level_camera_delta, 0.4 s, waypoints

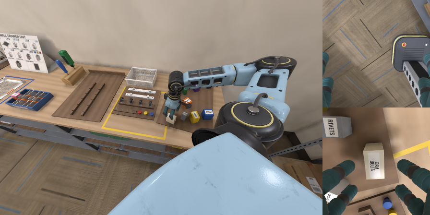R 61 510 352, 0 100 0, -53 0 -85, 51, tips 18 -33 131, 19 33 131, -19 33 131, -19 -34 131. L -535 258 -112, 0 100 0, 75 0 66, 112, tips 19 66 131, 19 -66 131, -19 -66 131, -19 66 131. Base. Head -42 53. Camera 1401, 0 80 60, 100 0 0

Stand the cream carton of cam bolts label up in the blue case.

R498500500500500500501t500500500i500500500m500500500r500500500 L497502501500500500500 E501500
